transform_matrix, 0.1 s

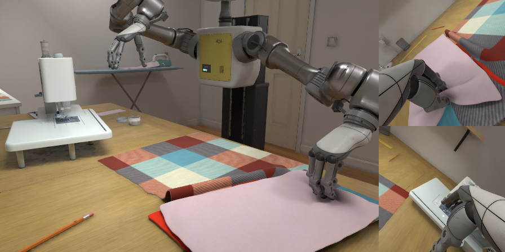R 619 78 270, 0 0 -100, 100 0 0, 104, tips 9 -10 133, 25 112 135, 7 113 135, -11 113 131. L 548 770 30, 0 0 -100, -97 24 0, 5, tips 16 -38 135, 25 -60 136, 7 -60 136, -11 -57 132. Camera 1134 1018 324, -62 -74 -26, -77 64 0
right matrix: 0.000 1.000 -0.002 0.619 1.000 0.000 -0.002 0.078 -0.002 -0.002 -1.000 0.270; gripper: 0.104; thumb: 0.009 -0.010 0.133; index: 0.025 0.112 0.135; middle: 0.007 0.113 0.135; ring: -0.011 0.113 0.131
left matrix: -0.240 -0.971 -0.001 0.548 -0.971 0.240 -0.002 0.770 0.002 0.001 -1.000 0.030; gripper: 0.005; thumb: 0.016 -0.038 0.135; index: 0.025 -0.060 0.136; middle: 0.007 -0.060 0.136; ring: -0.011 -0.057 0.132

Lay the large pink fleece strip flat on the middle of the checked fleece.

right matrix: 0.000 1.000 -0.001 0.619 1.000 0.000 -0.001 0.078 -0.001 -0.001 -1.000 0.270
left matrix: -0.240 -0.971 -0.001 0.550 -0.971 0.240 -0.001 0.770 0.001 0.001 -1.000 0.031; gripper: 0.000; thumb: 0.017 -0.045 0.134; index: 0.025 -0.054 0.135; middle: 0.007 -0.054 0.135; ring: -0.011 -0.052 0.132
